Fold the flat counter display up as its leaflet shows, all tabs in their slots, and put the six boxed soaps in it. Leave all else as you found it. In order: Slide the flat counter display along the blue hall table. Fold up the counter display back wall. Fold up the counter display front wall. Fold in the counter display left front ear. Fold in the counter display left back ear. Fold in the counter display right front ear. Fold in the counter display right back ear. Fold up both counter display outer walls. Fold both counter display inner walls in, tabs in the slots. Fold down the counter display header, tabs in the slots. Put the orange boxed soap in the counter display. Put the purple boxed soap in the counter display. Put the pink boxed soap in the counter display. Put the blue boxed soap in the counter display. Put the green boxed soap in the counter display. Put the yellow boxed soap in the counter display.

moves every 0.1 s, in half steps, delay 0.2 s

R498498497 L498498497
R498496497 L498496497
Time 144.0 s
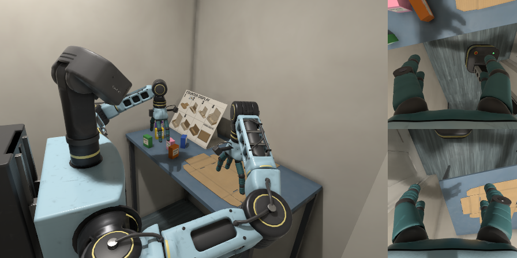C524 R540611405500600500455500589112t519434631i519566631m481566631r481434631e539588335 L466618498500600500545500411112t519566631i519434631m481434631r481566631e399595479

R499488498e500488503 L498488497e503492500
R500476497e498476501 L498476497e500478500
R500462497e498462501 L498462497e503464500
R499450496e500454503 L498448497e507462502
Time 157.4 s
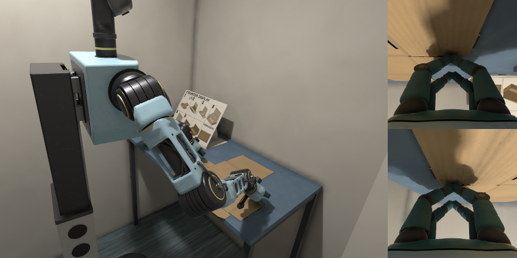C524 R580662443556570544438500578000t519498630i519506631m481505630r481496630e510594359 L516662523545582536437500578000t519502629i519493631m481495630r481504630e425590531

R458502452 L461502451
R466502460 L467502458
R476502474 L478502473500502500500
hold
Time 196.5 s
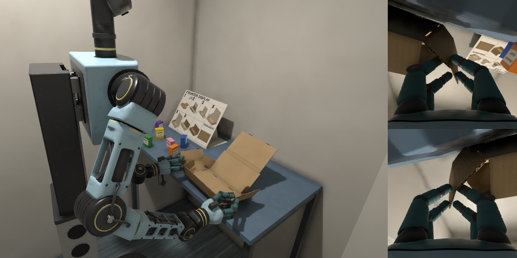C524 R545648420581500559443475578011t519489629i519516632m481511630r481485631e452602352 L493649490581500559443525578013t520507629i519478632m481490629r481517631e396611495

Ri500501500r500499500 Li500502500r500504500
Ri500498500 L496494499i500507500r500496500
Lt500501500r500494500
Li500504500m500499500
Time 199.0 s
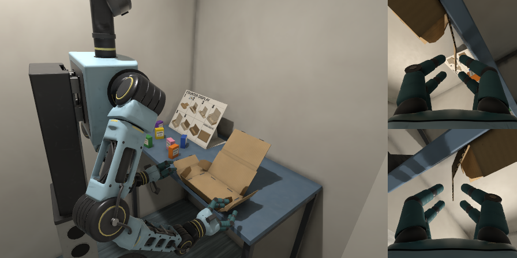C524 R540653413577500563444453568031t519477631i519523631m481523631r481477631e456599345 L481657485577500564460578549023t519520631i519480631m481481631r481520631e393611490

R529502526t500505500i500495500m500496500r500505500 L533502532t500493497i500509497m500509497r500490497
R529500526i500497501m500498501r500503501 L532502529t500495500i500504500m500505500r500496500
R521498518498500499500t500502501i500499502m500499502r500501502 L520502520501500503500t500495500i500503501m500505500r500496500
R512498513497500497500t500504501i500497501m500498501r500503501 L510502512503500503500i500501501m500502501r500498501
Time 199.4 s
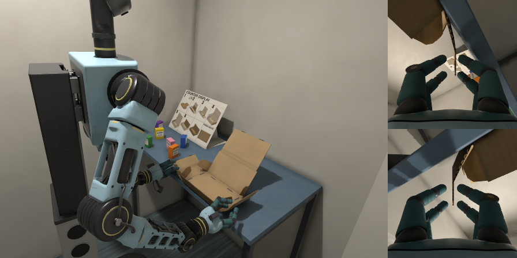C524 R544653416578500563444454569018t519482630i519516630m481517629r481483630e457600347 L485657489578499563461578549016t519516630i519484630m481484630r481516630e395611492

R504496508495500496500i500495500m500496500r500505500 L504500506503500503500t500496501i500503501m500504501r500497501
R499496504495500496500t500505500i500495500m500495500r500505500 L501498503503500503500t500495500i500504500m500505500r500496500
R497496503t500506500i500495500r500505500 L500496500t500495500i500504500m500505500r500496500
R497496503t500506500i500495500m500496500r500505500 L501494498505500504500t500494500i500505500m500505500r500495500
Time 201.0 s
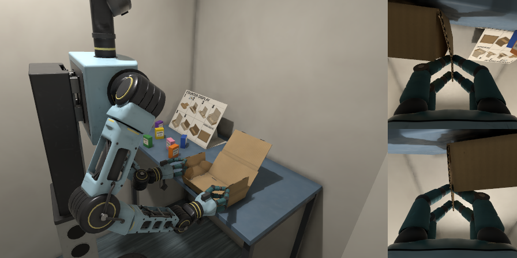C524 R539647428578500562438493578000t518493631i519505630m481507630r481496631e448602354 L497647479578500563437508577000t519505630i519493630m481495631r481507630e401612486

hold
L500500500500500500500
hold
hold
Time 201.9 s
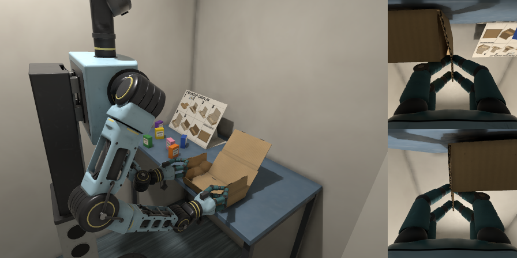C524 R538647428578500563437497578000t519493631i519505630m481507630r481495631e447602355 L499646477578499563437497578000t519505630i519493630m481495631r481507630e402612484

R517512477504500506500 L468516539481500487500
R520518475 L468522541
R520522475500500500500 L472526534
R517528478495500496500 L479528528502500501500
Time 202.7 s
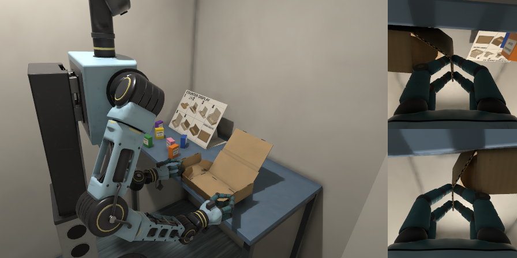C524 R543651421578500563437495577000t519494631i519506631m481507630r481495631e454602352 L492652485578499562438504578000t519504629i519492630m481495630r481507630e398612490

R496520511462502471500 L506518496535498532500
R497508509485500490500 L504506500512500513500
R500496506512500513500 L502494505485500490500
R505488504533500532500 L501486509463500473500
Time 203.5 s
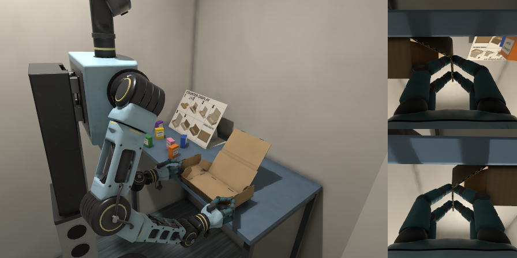C524 R545653421578499563437497578000t519494631i519506631m481507630r481495631e455604354 L492654486578500563437503578000t518504630i519493630m481495630r481507630e399612490

R505490510513500511500t500525484i500465473m500466474r500534473 L509490504486500491500t500478486i500534474m500534473r500466474
Rt500509495i500486493m500487493r500513493 L506496502491500495500t500492496i500513493m500513493r500487493
R503496503505500504500t500499500i500501500m500501500r500499500 L501498503493500495500t500501500i500499500m500499500r500501500
R503496499507500505500t500497500i500503500m500503500r500497500 L498498506493500495500t500503500i500497500m500497500r500503500
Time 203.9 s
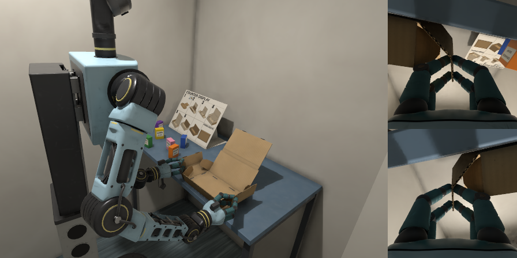C524 R546651422578500563438481577000t519494631i519506631m481507630r481495631e456603353 L494651487578500563438518576000t519505630i519492630m481495631r481507630e398612491

R504494495509500505500t500500499i500501500m500501500r500500499 L495494507493500495500t500500499i500499500m500500499r500501500
R503484491507500505500t500499499i500502499m500502499r500499499 L491486507493500495500t500501500i500498500m500499500r500501500
R502474488507500505500t500491500i500509500m500509500r500490500 L487476506493500495500t500510500i500491500m500490500r500509500
R496466482t500481500i500519499m500517500r500479499 L480468503t500519501i500481500m500480500r500519500
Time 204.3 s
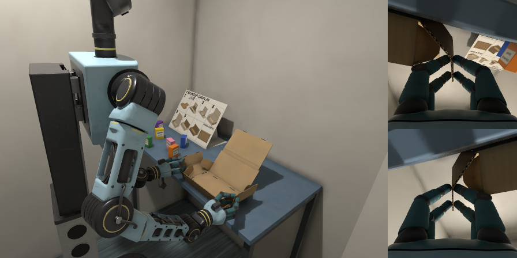C524 R547651422578500563439477576001t519491631i519509631m481510631r481492631e456603352 L494651488578500563439523576002t519507630i519490631m481492631r481510631e398612492

R491464479t500484501m500513501r500482501 L475464497t500516501i500483500m500484500r500516500
R489472483t500491500i500510500r500489500 L480472497i500491500r500509500
Rm500503500r500497500 Li500498500
hold
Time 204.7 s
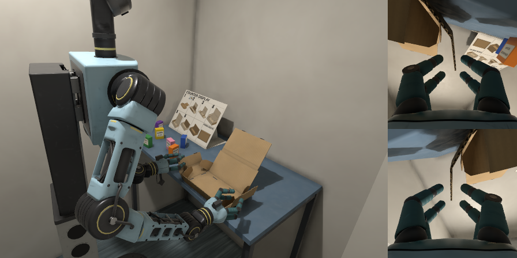C524 R547646419578500563439474575033t519475631i519525630m481523631r481476631e455601349 L491646488578501563439526575034t519524631i519474631m481476631r481525631e394611494

Li500501500
Li500501500
hold
R498496499507504509500t500502500i500497500m500496500r500503500 L496490499
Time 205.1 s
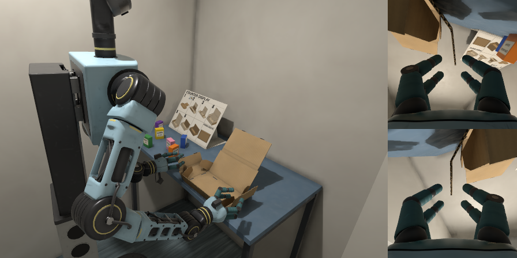C524 R546644418578500563439474575035t519475631i519526631m481525631r481475631e454599347 L490645488578500563439526575035t519525631i519474631m481475631r481526631e393610494

R497488497521512525500t500506499i500491498m500490498r500509498e479492499 L492476499
R495478490531516543500t500503500i500494499m500494499r500505499 L496460499492504505500i500501500r500499500
R495466485531516559500t500512497i500482495m500483495r500517495 L506446500474510514500
R496460482529510566500t500501500i500498500m500498500r500502500 L521446501459518523500t500498499i500503499m500503499r500496499
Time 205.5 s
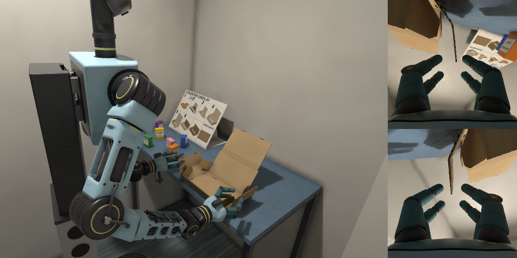C524 R546643418580502560445465575028t519478630i519522630m481520630r481479630e452599347 L489642488578501563439526575035t519525631i519474631m481475631r481526631e392610495

R496460483524502567500t500507499i500491498m500491498r500509498 L533460504453524529500t500494499i500508498m500509498r500491498e475482548
R499466491519494563500t500497502i500506503m500507503r500494503 L543478505452530531500t500498500i500503500m500503500r500497500
R504474500516488559500 L551488506454532532500t500495499i500509498m500508498r500492498
R512482509512482554500t500499501i500502502m500503502r500498502 L556492510455532534500t500502501i500497501m500497501r500504501
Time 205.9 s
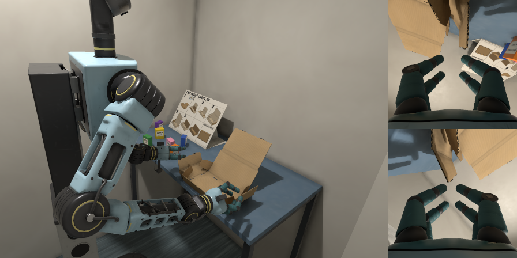C524 R546638415578523558467437570013t519484630i519513629m481512629r481487628e447594343 L493636488582524552442534574027t519522630i519478630m481479630r481521630e386607500

R519486518505476549500t500500501i500502501m500502501r500498501 L555494512459534536500r500504501
R525488524498470544500t500502499i500497499m500496499r500503499 L555496514462534539500i500495501r500505501
R530490528490464539500t500509497i500487495m500486495r500513495 L553498518467534543500i500498501m500498501
R534492530482460532500t500504498i500494498m500494498r500506498e688414455 L552500520471534545500t500499500r500500501
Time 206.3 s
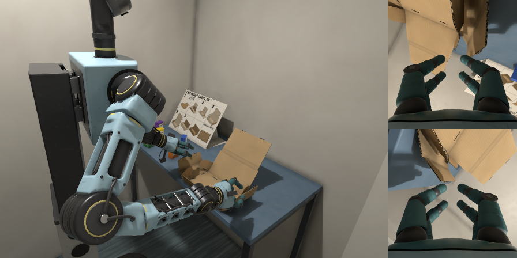C524 R547635416562541567482425563018t519482631i519517631m481517631r481483631e457588333 L502635489581551528448542574028t519522631i519478630m481478630r481522631e389605509

R534494530473456526500t500512495i500482492m500483492r500518492e692400478 L552506521474534548500t500499500r500499500
R532494529464452521500t500498502i500503502m500502502r500497502e680400503 L551510523477532551500t500497499i500503499m500503499r500497499
R531498525453450517500t500507498i500490496m500489496r500510496e648432527 L550512525481530557500t500499500i500501500m500501500r500499500
R533502521443448515500t500498504i500505505m500504504r500496504e611486550 L548514525484528560500i500501500m500501500r500499500
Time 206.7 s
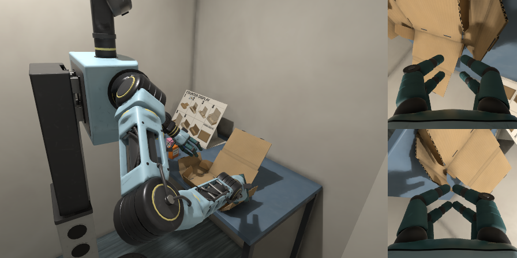C524 R552635422536558573481428567000t519491628i519505627m481506627r481494627e485576325 L511637492569573504451542577029t519522631i519477631m481477631r481522631e402601521

R533506521433446513500t500501500i500499501m500498500r500502500 L546516526487528563500
R527506525427444511500t500509496i500487494m500485493r500516493 L547520524487526568500t500498499i500503499m500503499r500497499
R526508529421446507500t500503501i500499502m500498502r500501502 L547526524488526572500t500494499i500509498m500509498r500492498
R521506529418450497500t500501502r500500502 L545528521490522573500t500498499i500503499m500503499r500497499
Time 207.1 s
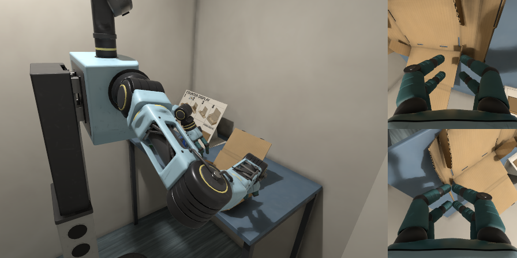C524 R557637426511581557464450579000t519491630i519506629m481507629r481492629e506571332 L519640496540591488451532581027t519521631i519478631m481478631r481521631e421596526

R515504527418456486500t500501502i500500503m500499502r500501502 L538528518493516570500t500495499i500508498m500508498r500492498
R508500520433468484500t500503499i500498499m500496498r500503499 L524528511499510555500t500503501i500496501m500496501r500504501
R502496511458482486500t500512494i500483491m500482490r500518491 L506534502
R498504506t500523486i500468477m500467476r500533477 L493538495t500500501i500499501m500499501r500501501
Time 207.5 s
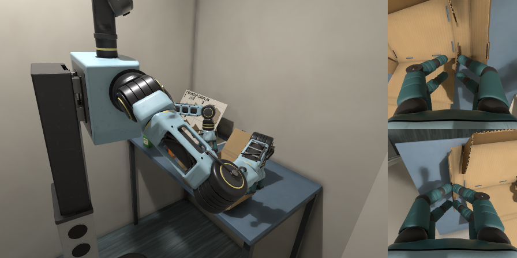C524 R560639429501598517441487580000t519492631i519506632m481506632r481492631e518581351 L526646499499598479451518585016t519517630i519485629m481485629r481515629e447587518

R497518503t500531477i500458461m500457460r500543461 L489538494503500503500t500493498i500510497m500510497r500490497
R494530504i500458461r500542461 L491532495t500495500i500503501m500505501r500492501
R493530506m500458460 L494520498t500496500i500503501r500498501
R493524506 L496510499t500498501i500501502m500501502r500499502
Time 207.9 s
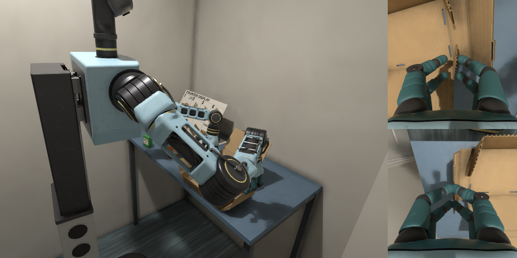C524 R561640429505600505437500578000t519495629i519504630m481504630r481495630e522582359 L525652499488597480451512586013t519515630i519486629m481486629r481514629e456583511

Ri500458460 L496502499502498501500t500496501i500503501m500503501r500497501
L496500499503496499500t500496500i500504500m500505500r500501500
L495500496506494496500t500495500i500505500m500505500r500501500
L492500493512492490500t500495500i500505500m500505500
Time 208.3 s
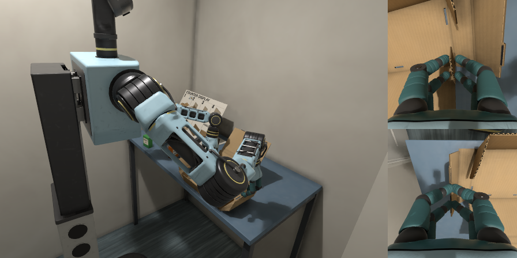C524 R560644430505600505437500578000t519495629i519504630m481504630r481495630e521584360 L525654498488597480450511586007t519512631i519488631m481488631r481512631e457583510

R497500501 L488502487524490481500t500495500i500505500m500505500
R493498508 L482506480531486473500t500498499i500504499m500503499r500496499
R482496521 L477510476537484465500t500486492i500522487m500520488r500477489
R470496534 L475512476538484461500t500476483i500537471m500534472r500462474
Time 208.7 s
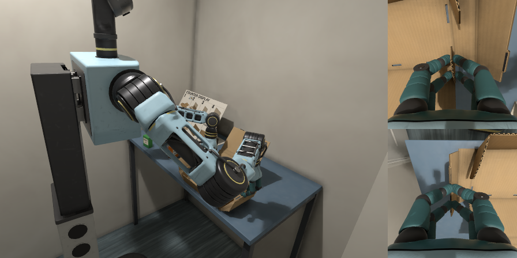C524 R560644430505600505437500578000t519495629i519504630m481504630r481495630e521584360 L525654497496599489447507585000t519507632i519491632m481494631r481513631e453586512

R462498545 L477514475537486458500t500470477i500543460m500540462r500457464
R458500550 L481514478534490461500t500471478i500542461m500539463
R457504552 L484512481525494469500t500472479m500538464r500459465
R460510549 L490508488517498478500
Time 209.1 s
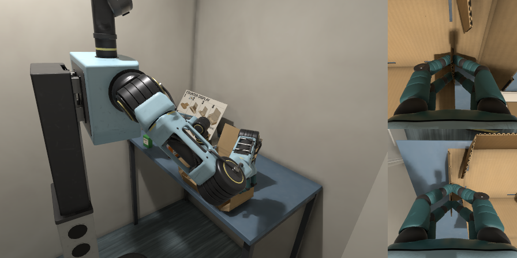C524 R556644435505600504437500578000t519495629i519504630m481504630r481495630e521585363 L522656494517598512440500580000t519505629i519493630m481497629r481509630e443593515

R464516544t500528481i500459463m500460463r500541463 L494504493509500488500
R470522536t500525484i500463469m500463469r500537469
R477524528t500521487i500467475m500467475r500534475
R482526521t499517490i500472480m500470479r500530479
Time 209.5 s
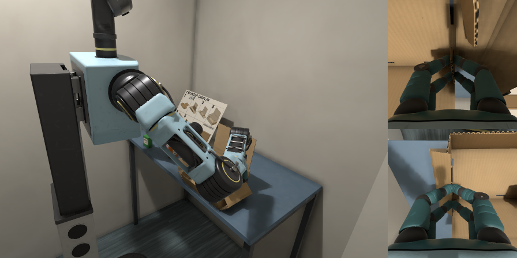C524 R550645443505600504437500578000t519497628i519503630m481504630r481495630e520588368 L521658492528594522439500579000t519505629i519494630m481497629r481509630e438596516

R487528512t499514493i500474483m500473483r500527483
R490528509t499515492i500473482m500472482r500528482
R494526504t500516491i500471480m500471480r500529481
R497524501i500469479m500470479r500530480 L498500499
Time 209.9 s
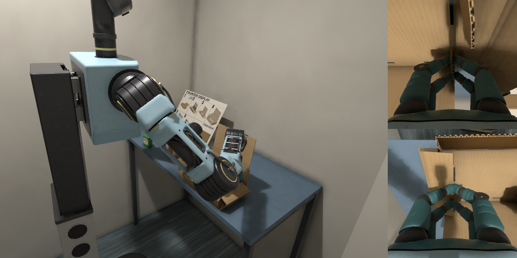C524 R547649447505600504437500578000t519497628i519505631m481504631r481494631e519591371 L521658492528593522439500579000t519505629i519494630m481497629r481509630e438596516

Rt500516491i500467477m500469478r500531479
Rt500517491i500466476m500468477r500532478
Rt500517490i500465474m500467475r500532476
Rt500518489i500464473m500466474r500533475
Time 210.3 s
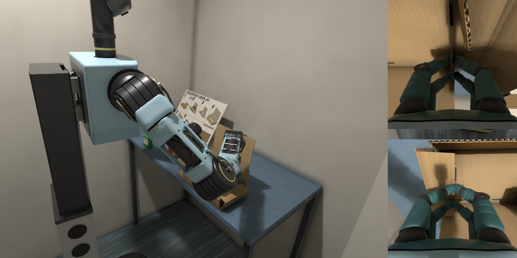C524 R546651448505600505437499578000t519498628i519507631m481504631r481495631e519591373 L520658492529593522439500579000t519505629i519494630m481497629r481509630e438596516

Ri500463472m500465473r500534474
Rt500519488i500462471m500465472r500535473 Lt500478486i500535473m500532475r500467476
Rt500520488i500462470m500464471r500535472 L497498501t500492496i500514493m500512493r500487494
Rt500520487i500461469m500463470r500536471 L496496500t500501500i500499500m500499500r500501500
Rt500521487i500460468m500462469r500537470 L490484498500502500500t500503500i500497500m500497500r500503500
Rt500521485i500460466m500462467r500538468 L484466496495504502500t500500499i500499500m500500499r500501500
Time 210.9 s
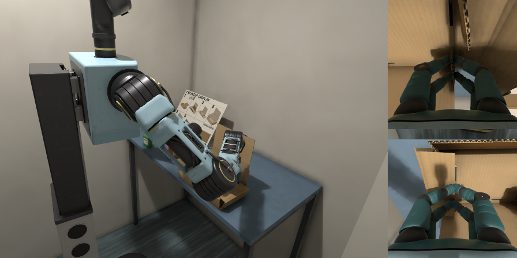C524 R546651448505600505437499578000t519498628i519507631m481504631r481495630e519591373 L520658492529593522439500579000t519506629i519493630m481496630r481509630e438596516

R502510494t500522485i500459465m500461466 L465438496477502511500t500501499i500498499m500500499r500502499e479484539
Ri500458464m500460465r500539467 L447416499459496519500t500506500i500493500m500492500r500506500
Rt500523484i500458463m500460464r500539465 L432410515457498512500t500508501i500492500m500490501r500505501
Rt500524483i500457461m500459462r500540464 L427418535462500499500t500508501i500492500m500490501r500506501
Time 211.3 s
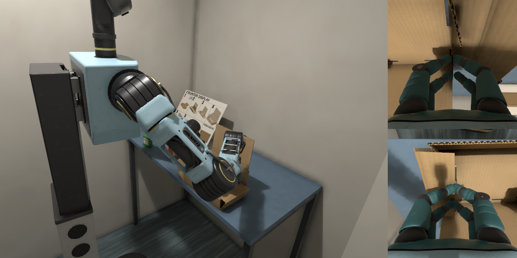C524 R546651448505600505437499578000t519498628i519507631m481504631r481495630e519591373 L518653492528594518440502580001t519508629i519491631m481493630r481511630e436595519

Ri500456460m500459461r500541463 L422450561465506485500t500505501i500495500m500494501
Rt499525482i500456459m500458460r500541462 L424482578464508476500t500505501i500496501m500495501r500505501
L432520579463508473500
Rt500523484i500458463m500460464r500539465 L446546565465508474500t500503500i500497500m500496500r500504500
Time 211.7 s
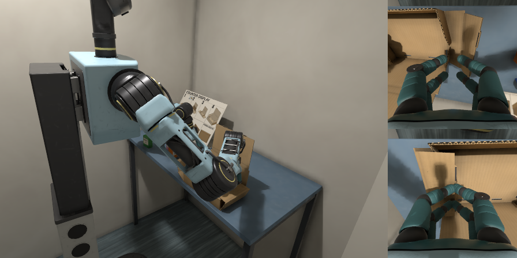C524 R546651448505600505437499578000t519499628i519507631m481504631r481495630e519591372 L506640496527596496440520578018t519517630i519483630m481484631r481517631e422592530

Rt500521486i500459466m500462467r500538468 L475562531470506476500t500502500
Rt500520488i500462470m500464471r500535472 L503564499477504481500t500502500i500498500r500502500
Rt500520487i500461469m500463470r500536471 L523544472484502486500
Ri500461468m500463469 L533522457491502490500m500499500
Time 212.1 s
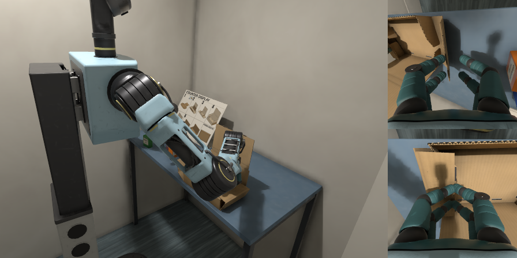C524 R546651448505600505437500578000t519499628i519507631m481504631r481495630e519591372 L497646506540589476449543574025t519521631i519480631m481480631r481521631e402587536

Rr500537470 L536506454494502493500i500496501
Rt500521486i500460467m500462468r500538469 L532496459
Rt500522485i500459465m500461466r500538467 L522494470i500496501
Ri500458464m500461465r500539467 L513494483499500497500i500499500
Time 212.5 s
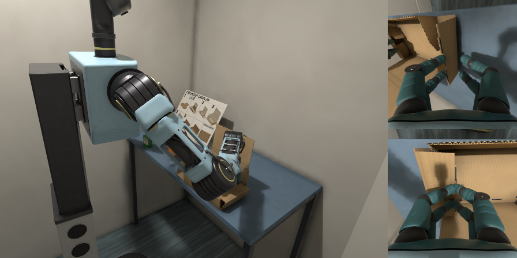C524 R546651448505600505437500578000t519498628i519507631m481504631r481495630e519591373 L501651501545583468453552571025t519522631i519481630m481478631r481522631e403591533

Rt500523484i500458463m500460464r500539465
hold
Ri500458464m500461465r500539467 Lr500498500
Rt500521486i500460467m500462468r500537469
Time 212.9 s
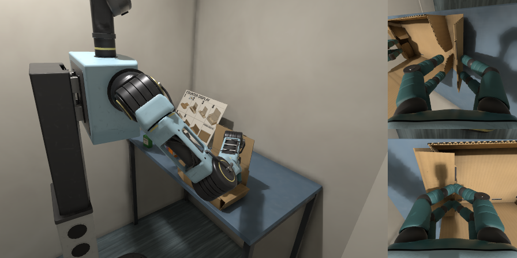C524 R546651448505600505437500578000t519499628i519507631m481504631r481495630e519591373 L504650498546583468454554571028t519522631i519478631m481478631r481523631e405592532

Rt500520487i500461469m500463470r500536471 L496488500503498503500t500497500i500505499m500505499r500494499
Rt500519488i500462471m500464472r500535473 L488470508510498508500t500491498i500514496m500514496r500486496
L481452516515496512500t500482493i500527488m500527488r500472488
Ri500461470m500464471r500536472 L476440523520496516500t500475487i500536478m500536478r500462477
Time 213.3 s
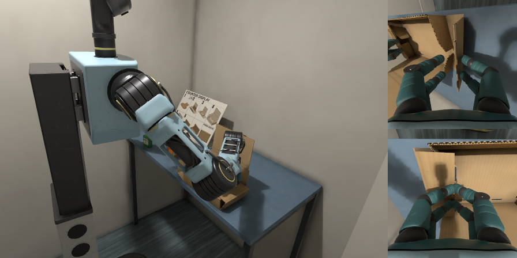C524 R546651448505600505437500578000t519499628i519507631m481504631r481495630e519591372 L504649498546583468453553571025t519521631i519480631m481480631r481522631e405592532

Rt500520486i500461468m500463469r500536470 L472448530518496515500t500484492i500524486m500524486r500473484
Rt500521486i500460467m500462468r500537469 L465468542t500509505i500485507m500487506r500511505
R501500498500500500500t500521487i500461468m500463469r500536470 L505510491497500497500
Rr500536471 L517520477
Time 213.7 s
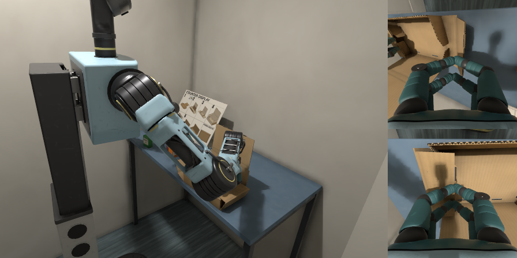C524 R546651448505600505437500578000t519499627i519507631m481504631r481495630e519591372 L499641502540589478448542574000t519508626i519498623m481496625r481506626e405589535

Rt499519488i500463471m500465472r500534473
Rr500535473
Ri500462471 Li500499501
Rt500518489i500465474m500467475r500532476 L496500500
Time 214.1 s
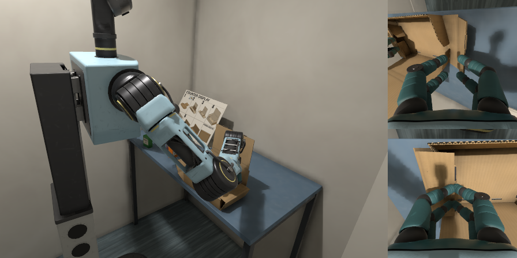C524 R546651448505600505437499578000t519498628i519507631m481504631r481495630e519591373 L501643501541588475449545573017t519517631i519483630m481483631r481516631e405589535

Rt500516490i500467476m500469477r500531478 L477508528
Rt500517490i500466475m500468476 L450518560499502502500t500502500i500499500m500499500r500502500
Ri500465474m500467475r500532476 L449536562496502499500
Rt500518489i500464473m500466474r500533475 L466550541495502496500t500503500i500497500m500497500r500503500
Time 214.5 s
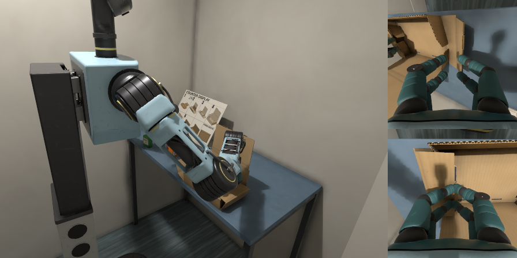C524 R546651448505600505437499578000t519498628i519507631m481504631r481495630e519591373 L499643503542587475449545573018t519517631i519483631m481483631r481517631e404589535

Rt500519488i500463472m500465473r500534474 L493552508492502493500
Ri500462471m500464472r500535473 L512544485492502493500t500503500i500497500m500497500r500503500
Rt500520487i500462470m500464471r500536472 L525526467t500502500
Rt500521486i500461468m500463469r500536470 L535506453i500498500m500498500r500502500
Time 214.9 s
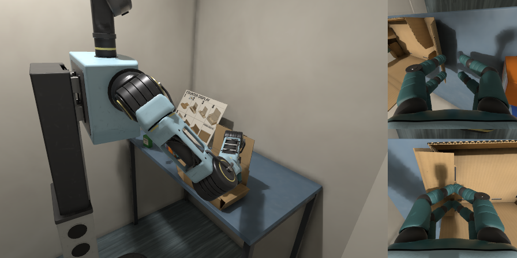C524 R546651448505600505437500578000t519498628i519507631m481504631r481495630e519591373 L494651509543586472451549572023t519520631i519480631m481480631r481520631e397586537

Ri500460467m500462468r500537469 L543488443497500497500i500498500
Rt500522485i500459466m500462467r500538468 L546478440495500496500i500498500m500497500
Ri500459465m500461466r500538467 L535478453495500496500i500498500m500497501
Rt500523484i500458463m500460464r500539466 L521486474i500498500
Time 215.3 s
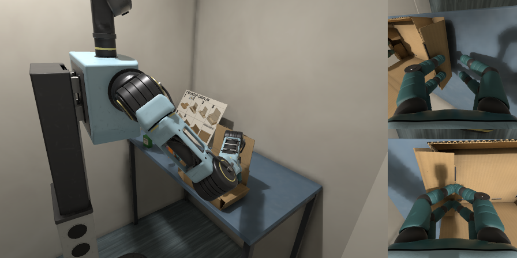C524 R546651448505600505437500578000t519498628i519507631m481504631r481495630e519591373 L500652502545584469453552571026t519522631i519479631m481480631r481522631e401590533

Ri500457462m500460463r500540464
Rt500524483i500457461m500459462 Lm500500501
Rt500525482i500456460m500459461r500541462 Li500498501m500501500
Ri500456458m500458459r500541461
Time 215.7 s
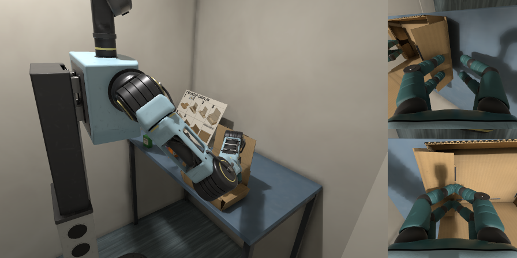C524 R546651448505600505437499578000t519499628i519507631m481504631r481495630e519591373 L504650497546583468453554570027t519522631i519478631m481477631r481522631e405593532

hold
hold
L500500496
hold
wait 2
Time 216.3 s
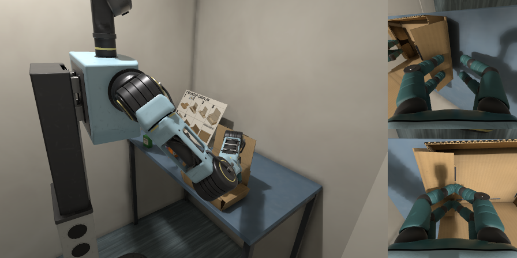C524 R546651448505600505437499578000t519499627i519507631m481504631r481495630e519591373 L504650497546583468453554570028t519522631i519478631m481478631r481522631e405593532

L514494480
L527488461502500501500
L538492450500500500500
L538500450497502497500
L533508457
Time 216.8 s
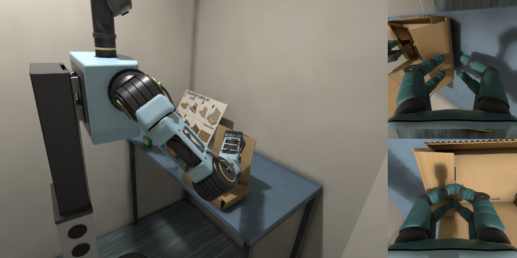C524 R546651448505600505437500578000t519499627i519507631m481504631r481495630e519591372 L506649495546583468453554570027t519522631i519478631m481478631r481522631e407594531

L527514463500500500500
L521516472503498503500
Rt499524483i500457460m500459461r500541463 L515516476505498504500
Rt499521486i500460466m500462467r500537469 L511516483511498506500
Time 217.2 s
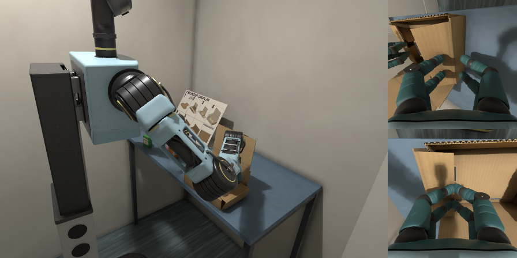C524 R546651448505600505437499578000t519499627i519507631m481504631r481495630e519591373 L512650488546582466454555570027t519522631i519478631m481478631r481522631e413597527

Rt500518489i500463472m500466473r500534474 L506518489515496510500t500501500i500496500m500499500r500501500
Rt500515492i500468478m500470479r500529480 L505516493520496514500
Rt500511494i500473483m500475484r500524485 L501514496522494517500
Rt500508497i500478488m500480489r500519490 L501512498520496516500i500498501
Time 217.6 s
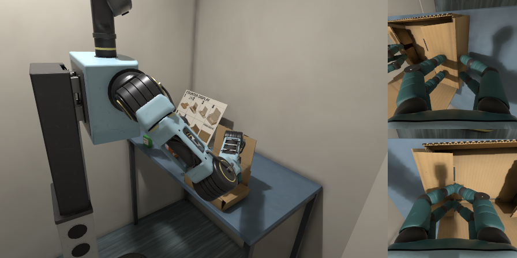C524 R546651448505600505437500578000t519499628i519507631m481504631r481495630e519591372 L514653485544585470452550572028t519522631i519478631m481478631r481522631e417598524

R502496494503500499500t500506498i500481490m500483491r500516492 L498512499515496512500i500500501
R512468479518496498500t500503499i500486492m500488493r500511494
R525438456534494500500t500495501i500497497m500499498r500501498 Li500501501
R548426428540492506500t500489502i500507499m500509500r500492500 Li500502501
